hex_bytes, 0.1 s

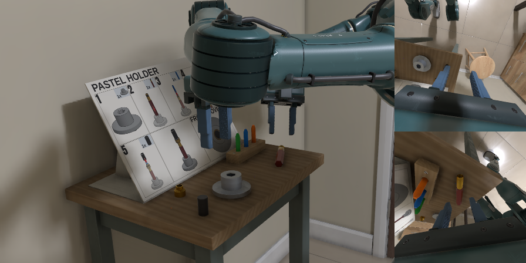R 202 412 1253, -11 88 -47, 99 13 2, 43. L 16 281 839, 0 100 0, -61 0 -79, 48. Base. Camera 484, -2 31 95, 100 6 0

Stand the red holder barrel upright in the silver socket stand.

80A7FF8007F47EB8D69BE80080080080080080090C800800800
